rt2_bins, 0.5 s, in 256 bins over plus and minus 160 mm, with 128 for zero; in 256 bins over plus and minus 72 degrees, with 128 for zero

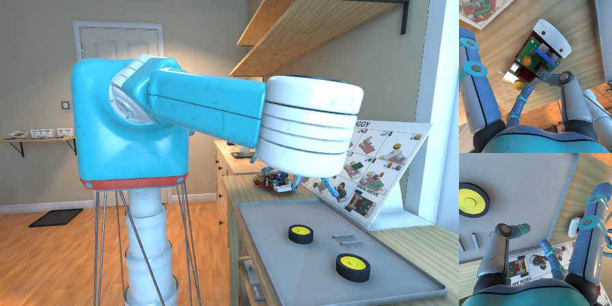R 401 -224 916, 7 41 -91, 67 65 35, 28, tips 0 -20 123, 94 0 110, 0 21 123, -95 0 110. L 471 47 917, 0 0 -100, 11 -99 0, 22, tips 0 18 123, 96 0 109, 0 -18 123, -96 0 109. Base. Camera 63 -761 1111, 27 95 -17, 96 -27 -1

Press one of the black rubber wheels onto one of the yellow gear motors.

0 115 97 113 108 133 111 200 128 128 128 128 128 128 128 128 128 128 128 128 124 148 126 128 128 121 210 128 128 128 128 128 128 128 128 128 128 128 128 128 128 128
